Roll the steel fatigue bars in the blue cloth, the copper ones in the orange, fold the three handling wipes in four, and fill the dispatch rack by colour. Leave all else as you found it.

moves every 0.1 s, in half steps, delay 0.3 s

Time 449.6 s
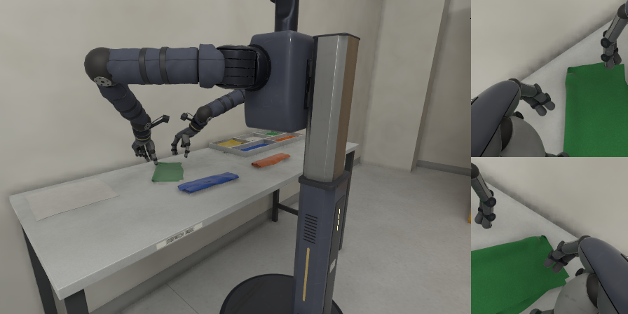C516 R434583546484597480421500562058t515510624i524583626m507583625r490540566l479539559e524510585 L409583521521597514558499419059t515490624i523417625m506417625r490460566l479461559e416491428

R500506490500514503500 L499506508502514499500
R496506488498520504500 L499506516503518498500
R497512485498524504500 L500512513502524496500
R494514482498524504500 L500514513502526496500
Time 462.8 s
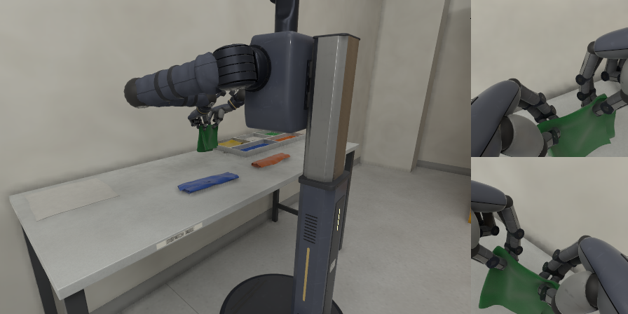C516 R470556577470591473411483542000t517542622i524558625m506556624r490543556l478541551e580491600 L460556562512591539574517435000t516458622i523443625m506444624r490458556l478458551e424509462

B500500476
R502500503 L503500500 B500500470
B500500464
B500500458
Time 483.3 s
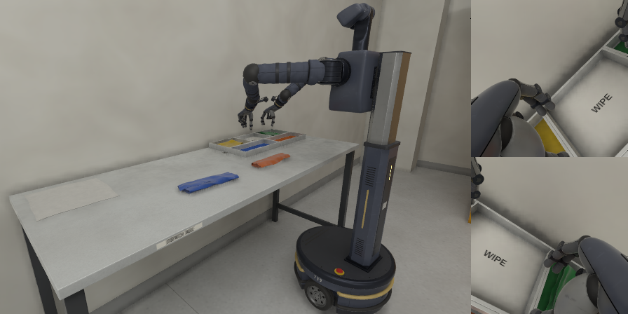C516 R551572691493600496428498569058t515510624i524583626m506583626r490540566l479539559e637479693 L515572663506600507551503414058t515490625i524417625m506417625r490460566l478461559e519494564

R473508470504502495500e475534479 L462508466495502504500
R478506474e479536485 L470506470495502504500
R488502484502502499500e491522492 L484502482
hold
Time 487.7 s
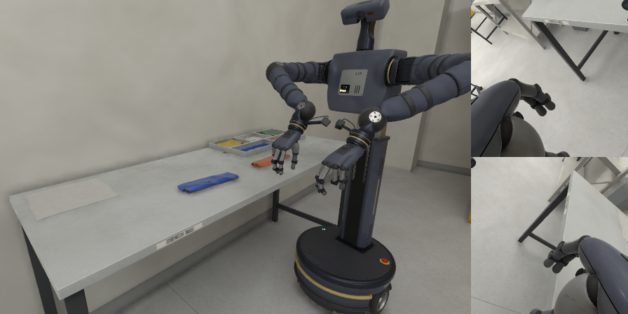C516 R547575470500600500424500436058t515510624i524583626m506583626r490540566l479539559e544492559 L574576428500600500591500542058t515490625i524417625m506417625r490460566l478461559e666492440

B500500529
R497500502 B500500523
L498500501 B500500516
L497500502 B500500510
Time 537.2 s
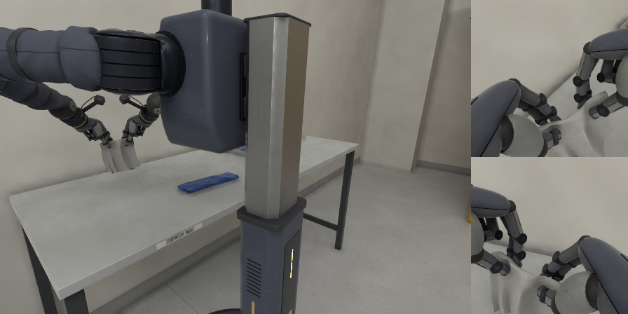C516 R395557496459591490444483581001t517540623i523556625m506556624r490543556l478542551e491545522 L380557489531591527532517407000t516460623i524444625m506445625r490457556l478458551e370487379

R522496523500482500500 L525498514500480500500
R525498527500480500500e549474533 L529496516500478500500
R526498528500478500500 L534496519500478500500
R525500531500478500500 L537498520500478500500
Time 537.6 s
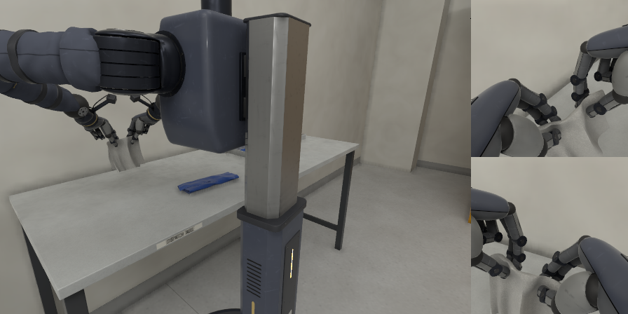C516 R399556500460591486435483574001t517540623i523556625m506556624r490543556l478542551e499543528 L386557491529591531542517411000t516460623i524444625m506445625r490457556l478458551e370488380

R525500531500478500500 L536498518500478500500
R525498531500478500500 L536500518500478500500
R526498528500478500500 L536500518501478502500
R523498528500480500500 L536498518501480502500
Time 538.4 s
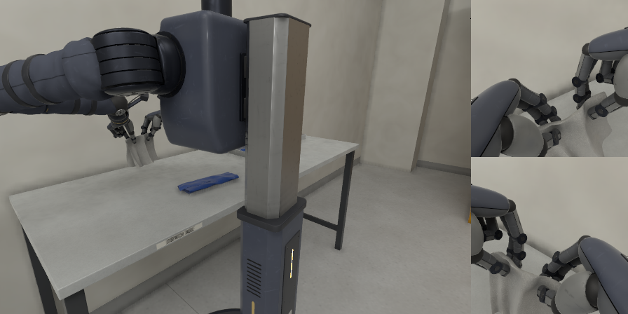C516 R410556512467591475415483550001t517540623i523556625m506556624r490543556l478542551e521530539 L400555499517591539568518429000t516460623i524444625m506445625r490457556l478458551e372506390

R515500517500488500500 L520500510500488500500e511504532
R508498511500492500500 L512500506500492500500e506502518
hold
hold
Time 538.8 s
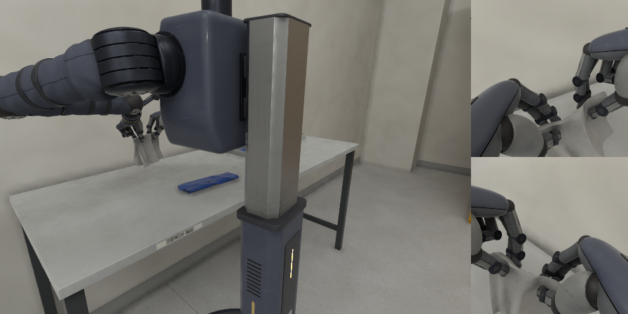C516 R414556517470591470410483539001t517540623i523556625m506556624r490543556l478542551e528524541 L406555502513591541576517437000t516460623i524444625m506445625r490457556l478458551e374509398

R499500498
hold
hold
hold
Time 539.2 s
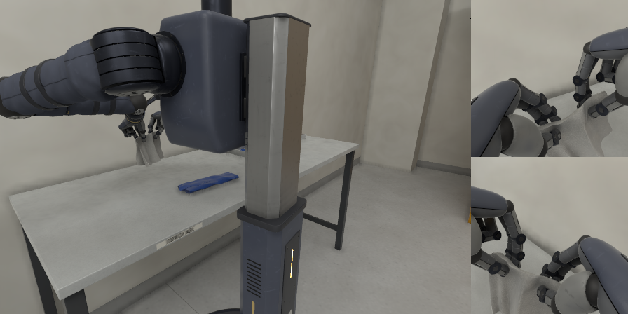C516 R414555517470591470409483537001t517540623i523556625m506555624r490543556l478542551e530523541 L406555503512591541578517439000t516460623i524444625m506445625r490457556l478458551e375509401

hold
hold
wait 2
B500500498
B500500492
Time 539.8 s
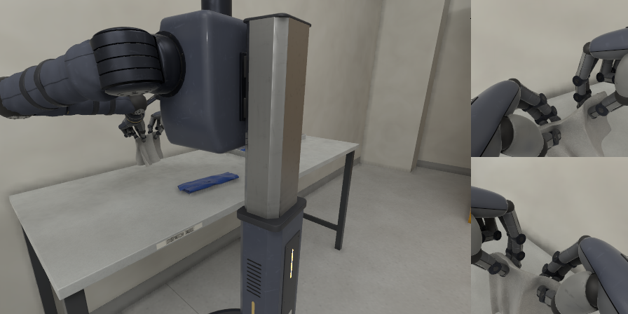C516 R414555517470591470409483537001t517540623i523556625m506555624r490543556l478542551e530523541 L406555503512591541578517439000t516460623i524444625m506445625r490457556l478458551e375509401

B500500485
B500500479
R504500502 B500500473
B500500466
B500500460
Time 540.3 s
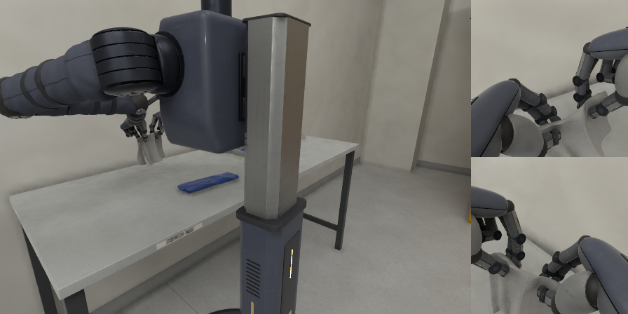C516 R417555519470591470410483539001t517540623i523556625m506555624r490543556l478542551e532523541 L408555505513591541576517438000t516460623i524444625m506445625r490457556l478458551e375509403

L503498500 B500500455
B500500450
B500500445
B500500440
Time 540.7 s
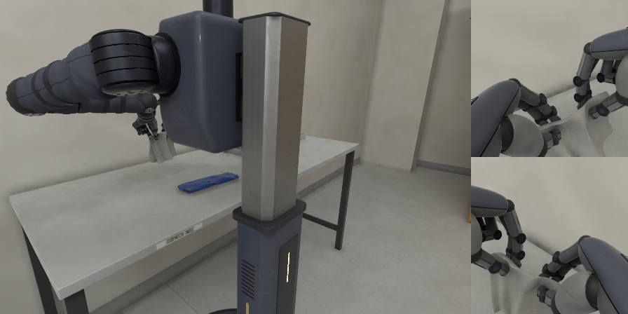C516 R428555527467591473414483548001t517540623i523556625m506555624r490543556l478542551e545523537 L418555513517591539570517430000t516460623i524444625m506445625r490457556l478458551e375509416

R503498500 B500500435
B500500431
B500500427
L500500500 B500500424
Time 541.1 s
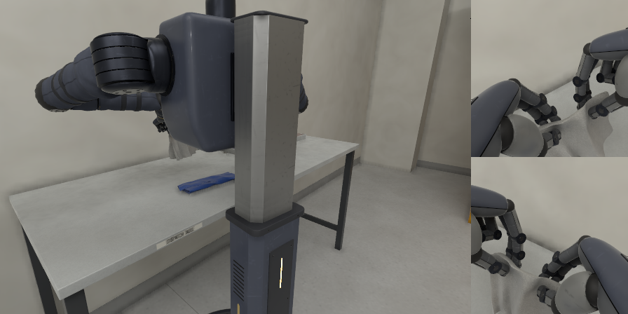C516 R448556537463591479423483561001t517540623i523556625m506556624r490543556l478542551e566523528 L436555525523591536557517420000t516460623i524444625m506445625r490457556l478458551e378509436

B500500422
R502500499500502500500 B500500420
B500500418
L500500497500502500500 B500500416
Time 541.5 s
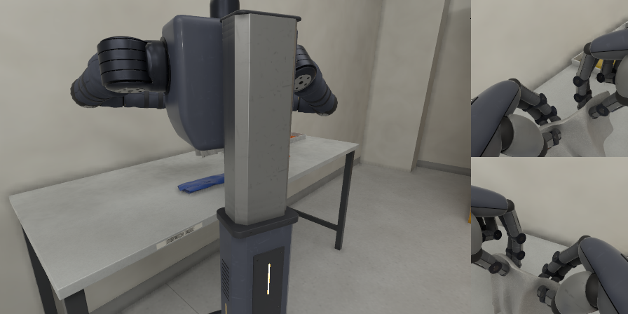C516 R477555545459591488438483577001t517540623i523556625m506556624r490543556l478542551e590522510 L463555536530591530539517409000t516460623i524444625m506445625r490457556l478458551e387509462

B500500415
B500500414
L500498500 B500500415
B500500416
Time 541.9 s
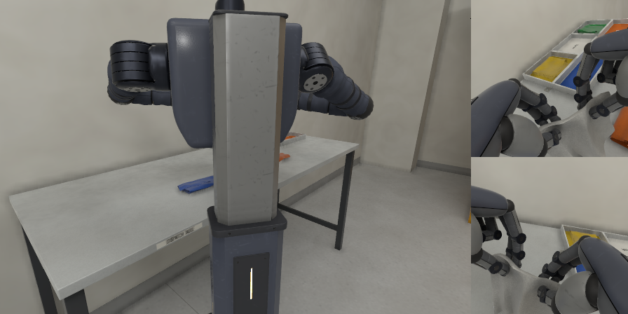C516 R511555546458591498459483590001t516540623i523556625m506556625r490543556l478542551e612523485 L495555541537591522515517403000t516460623i524444625m506445625r490457556l478458551e403509488

B500500417
B500500418
B500500420
B500500423
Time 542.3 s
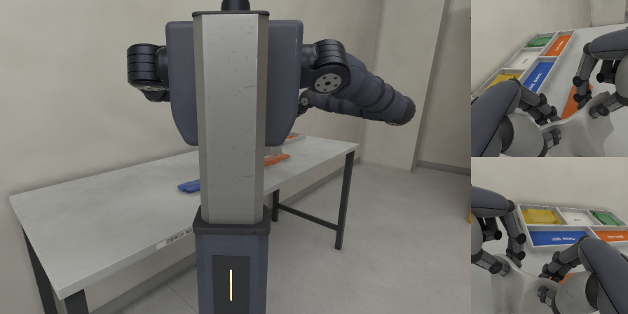C516 R546555539459591509484483597001t516540623i523556625m506556625r490543556l478542551e627523454 L529555538541591511489517402000t516460623i524444625m506445625r490457556l478458551e426509510

B500500427
L497500500 B500500430
B500500434
B500500438
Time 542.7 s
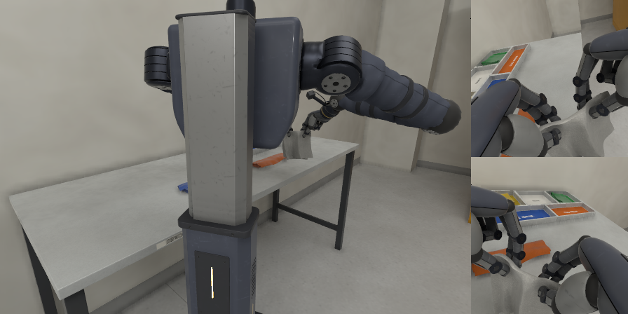C516 R575555524462591519508483598001t516540623i523556625m506556625r490543556l478542551e634523421 L559555527542591501466517408000t516460623i524444625m506445625r490457556l478458551e452509525

B500500443
B500500448
R500500503 B500500454
L497498502 B500500460
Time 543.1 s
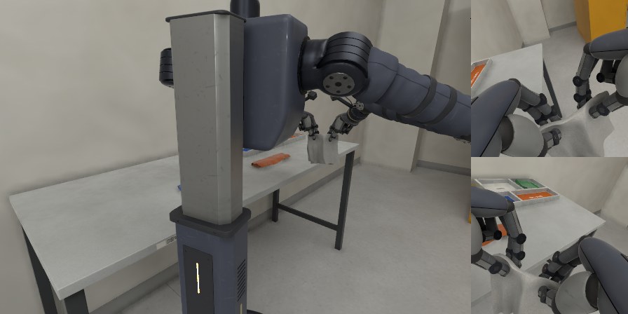C516 R597555506467591526527483595001t515540623i523556625m506556625r490543556l478542551e633523394 L581555512542591493448517417000t516460623i524444625m506445625r490457556l478458551e476509532

B500500465
L498500501500498500500 B500500471
L498500501 B500500477
B500500484
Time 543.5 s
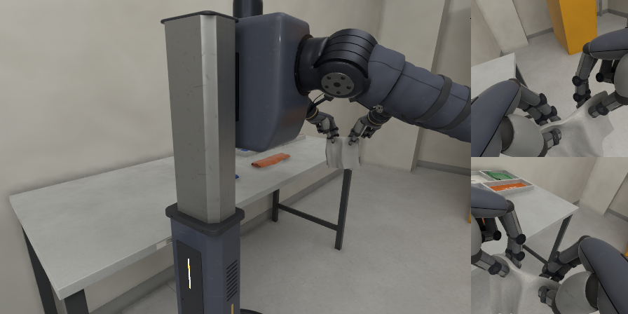C516 R610556491471591531540483590001t515540623i523556625m506556625r490543556l478542551e630523375 L595555500540591487436517425000t516460623i524444625m506445625r490457556l478458551e494509534

R498498501500498500500 L497498502 B500500490
hold
B504500500
B510500501
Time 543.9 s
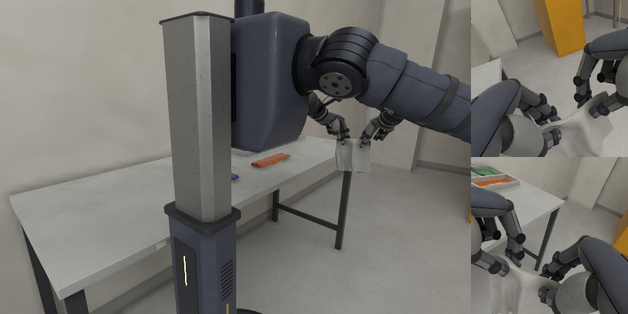C516 R615556483473591533547483587001t515540623i523556625m506556625r490543556l478542551e627523366 L602555492539591484432517429000t516460623i524444625m506445625r490457556l478458551e503509534

B516500500
B523500500
B529500500
B535500500
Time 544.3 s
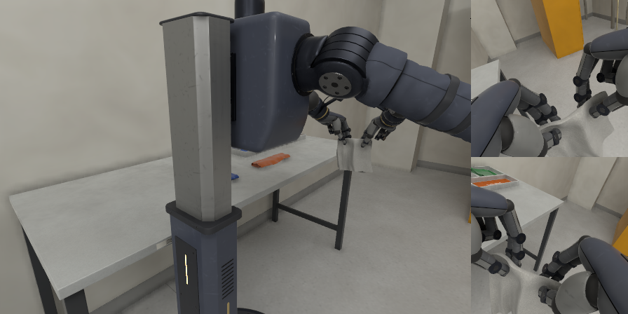C516 R616555483473590533547482587001t515540623i523556625m506556625r490543556l478542551e628523367 L603555493539591484431518430000t516460623i524444625m506445625r490457556l478458551e505509536

B541500500
B547500500
B551500500
B555500500
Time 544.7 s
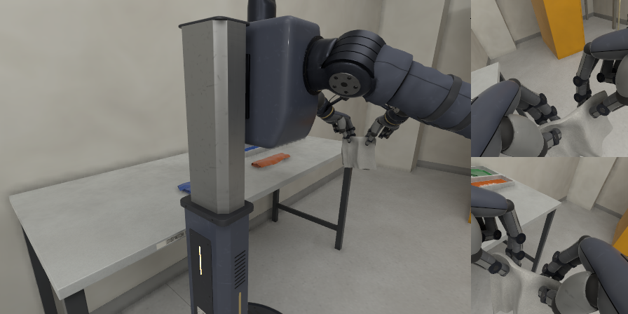C516 R625555492473591533547483587001t515540623i523556625m506556625r490543556l478542551e636523375 L611555502539591484431517430000t516460623i524444625m506445625r490457556l478458551e513509544

B560500500
B564500500
R501502502 B566500500
B569500500
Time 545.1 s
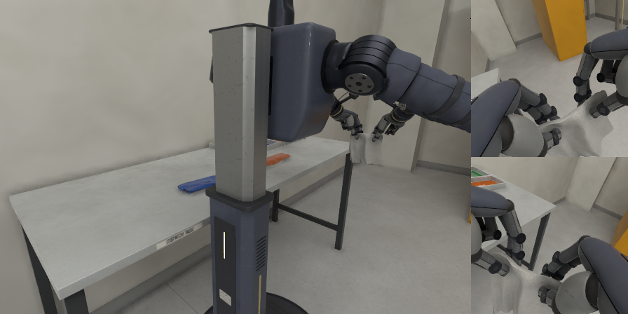C516 R640555509473591533547483587001t515540623i523556625m506556625r490543556l478542551e651523392 L626555518539591484431517430000t516460623i524444625m506445625r490457556l478458551e528509561

B571500500
B572500500
B573500500
B573500500
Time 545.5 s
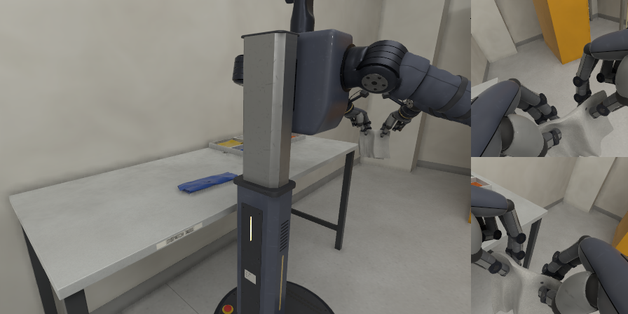C516 R659555530473591533547483587001t515540623i523556625m506556625r490543556l478542551e670523413 L645555540539591484431517430000t516460623i524444625m506445625r490457556l478458551e547509582

B573500500
B572500499
B570500499
B567500500
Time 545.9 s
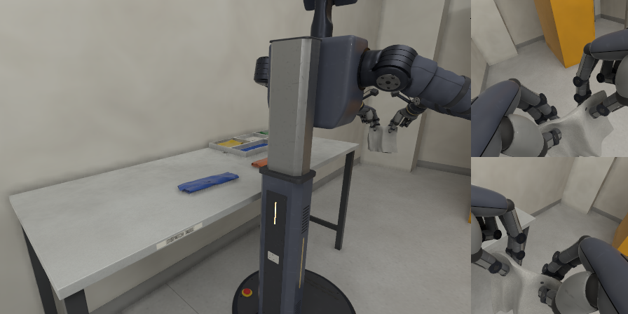C516 R680556553473591533547483587001t515540623i523556625m506556625r490543556l478542551e692523436 L667555563539591484431517430000t516460623i524444625m506445625r490457556l478458551e569509605

B565500500
B562500500
B558500500
B553500500
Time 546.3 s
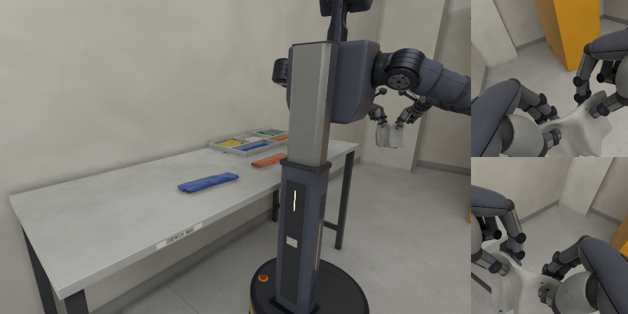C516 R701556576473591533547483587001t515540623i523556625m506556625r490543556l478542551e712523459 L688555586539591484431517430000t516460623i524444625m506445625r490457556l478458551e590509628

B549500500
B544500500
B538500500
R499498498 B532500500
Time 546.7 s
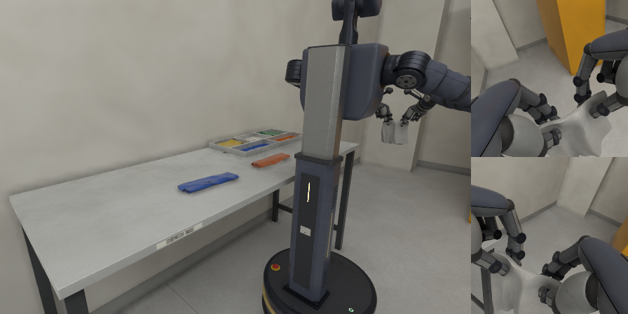C516 R719556595473591533547483587001t515540623i523556625m506556625r490543556l478542551e729523477 L705555605539591484431517430000t516460623i524444625m506445625r490457556l478458551e607509647

B526500500
B519500500
B513500500
B507500500
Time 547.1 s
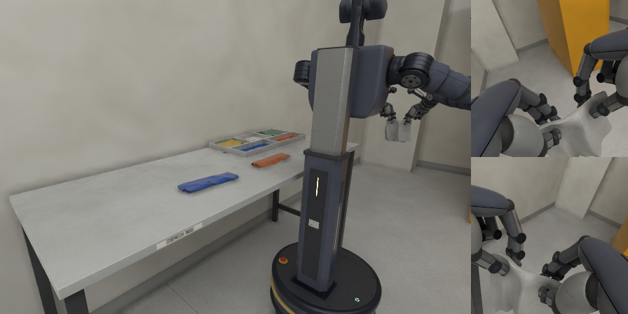C516 R730556608473591533547483587001t515540623i523556625m506556625r490543556l478542551e741523490 L717556617539591484431517430000t516460623i524444625m506445625r490457556l478458551e618509659

B502500502
B500500507
B499500514
B499500522
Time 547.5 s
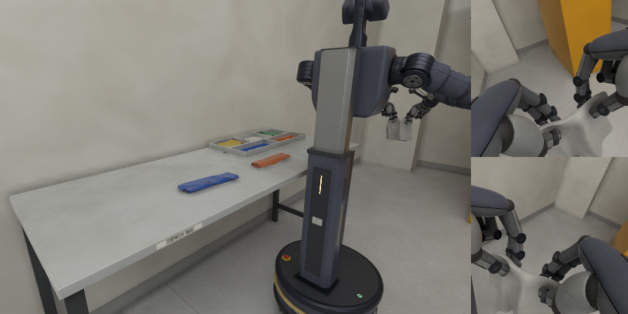C516 R734556612473591533547483587001t515540623i523556625m506556625r490543556l478542551e745523495 L721555622539591484431517430000t516460623i524444625m506445625r490457556l478458551e623509664

R500500503 B500500530
L497500502 B500500537
B500500543
B500500548
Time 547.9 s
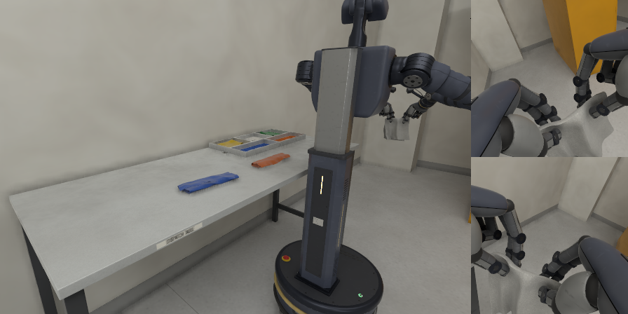C516 R731555616472590532544483588001t515540623i523556625m506556625r490543556l478542551e747523499 L717555625540591485434517427000t516460623i524444625m506445625r490457556l478458551e618509664

L498500501 B500500554
R498500501 B500500560
B500500565
B500500569
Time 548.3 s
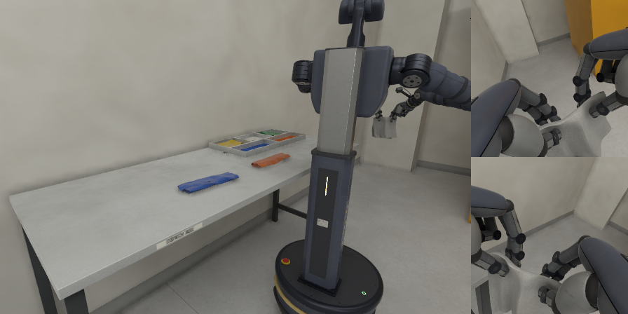C516 R721555630468590528532483593001t515540623i523556625m506556625r490543556l478542551e751523516 L706555637541591490443517419000t516460623i524444625m506445625r490457556l478458551e602509663

L497498500 B500500573
L497498500 B500500577
B500500580
B500500581
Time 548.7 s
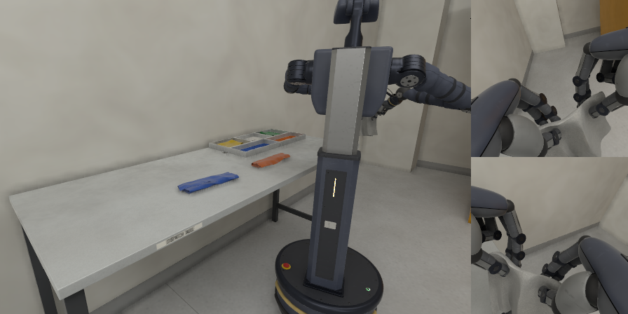C516 R701556648463591521514483598001t516540623i523556625m506556625r490543556l478542551e753523542 L685556652542591499460517410000t516460623i524444625m506445625r490457556l478458551e578509657

B500500583
R500498500 B500500584
B500500584
B500500584
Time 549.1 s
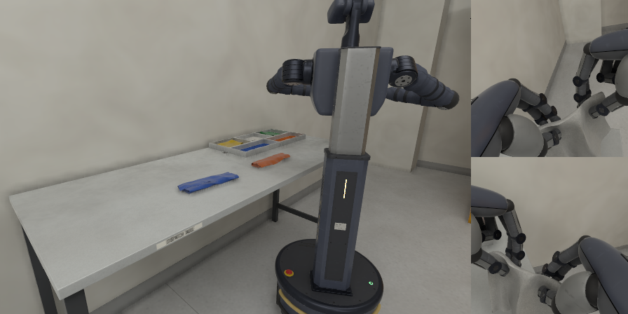C516 R673556665459591512490483598001t516540623i523556625m506556625r490543556l478542551e748523574 L656555665541591509482517403000t516460623i524444625m506445625r490457556l478458551e551509645

B500500583
B500500581
B500500579
B500500576
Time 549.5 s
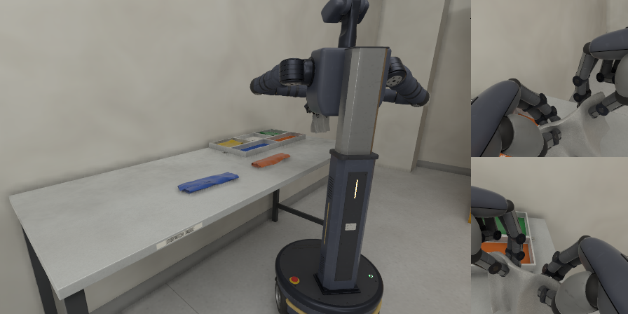C516 R639555675458591501466483592001t516540623i523556625m506556625r490543556l478542551e735523606 L623555671538591519507517402000t516460623i524444625m506445625r490457556l478458551e527509625

B500500572
B500500568
B500500564
B500500558
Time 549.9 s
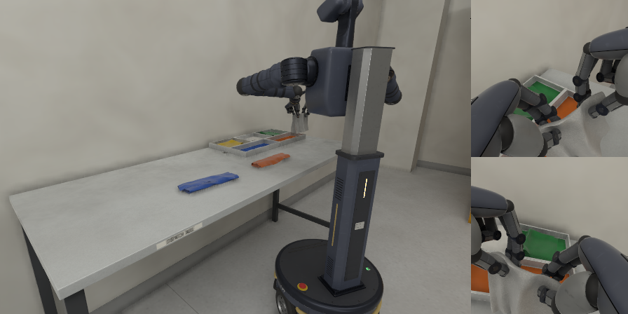C516 R606555676459591491445483581001t517540623i523556625m506556625r490543556l478542551e716523632 L592555668532591527531517406000t516460623i524444625m506445625r490457556l478458551e509509600

B500500552
B500500547
R503500500 B500500541
B500500534
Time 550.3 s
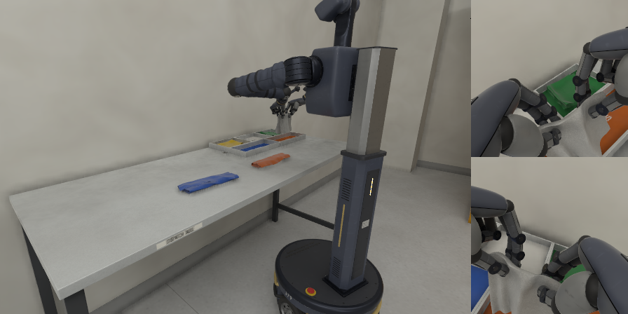C516 R580555671461591483430483569001t517540623i523556625m506556624r490543556l478542551e696523650 L567555661526591533548517414000t516460623i524444625m506445625r490457556l478458551e500509578

R503500500 L503500500 B500500526
B500500519
B500500513
R503498500
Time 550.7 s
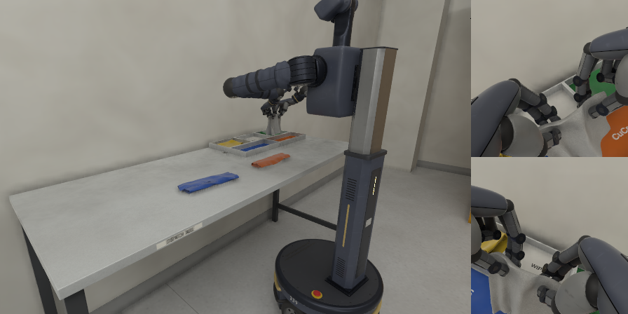C516 R564555665464591478422483560001t517540623i523556625m506556624r490543556l478542551e681523658 L552555653522591536559517421000t516460623i524444625m506445625r490457556l478458551e496509563

hold
hold
hold
R501500502
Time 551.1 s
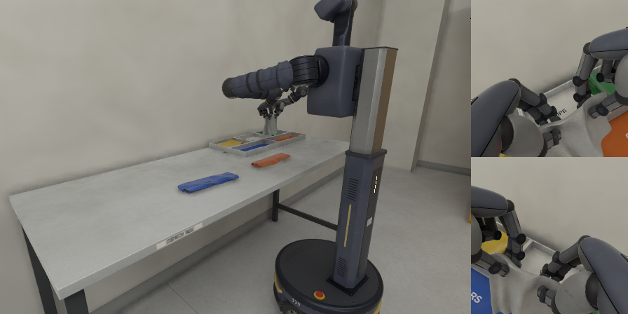C516 R559555663464591477419483556001t517540623i523556625m506556624r490543556l478542551e677523661 L548555651520591537562517424000t516460623i524444625m506445625r490457556l478458551e495509558

hold
hold
R500500500
L500502500
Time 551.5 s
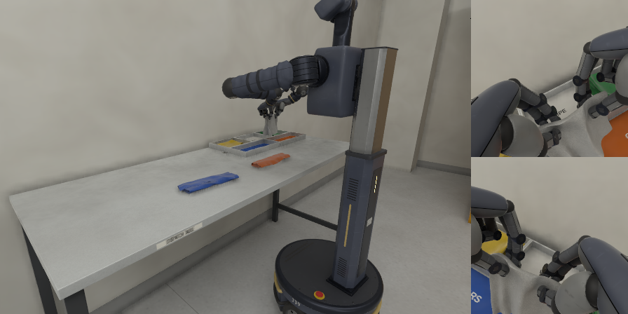C516 R559555663464591477419483556001t517540623i523556625m506556624r490543556l478542551e677523661 L548555651520591537562517423000t516460623i524444625m506445625r490457556l478458551e495509558

R500508503 L497510502
R496518505 L495520506
R495526506 L492526509
R494528509 L490526510
R493528510 L490528510
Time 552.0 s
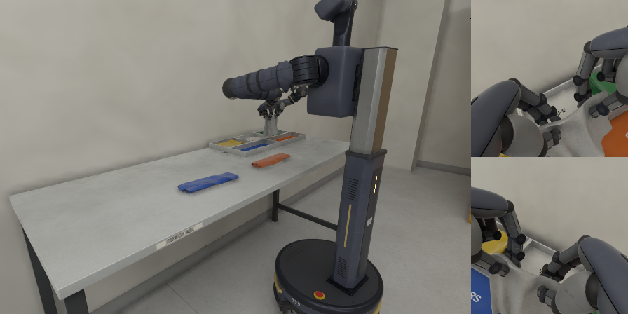C516 R559557664464591477419483556001t517540623i523556625m506555624r490543556l478542551e677523661 L548557651521591537562517423000t516460623i524444625m506445625r490457556l478458551e495510558

R493528510 L490528510
R491526512 L488524511
R487522512 L485522513e502502503
R483520515 L482520516
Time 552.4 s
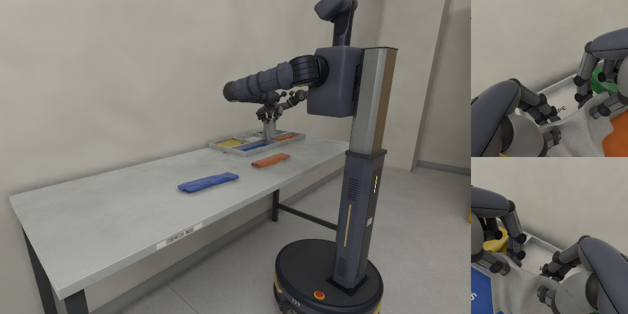C516 R557563666464591477419483556001t517540623i523556625m506555624r490543556l478542551e675526660 L546563654521591537562517423000t516460623i524444625m506445625r490457556l478458551e496513558

R481518519499502498500 L480518517500500500500
R480518520 L479518518
R480518520 L479518518499500498500
R480516520 L479518518
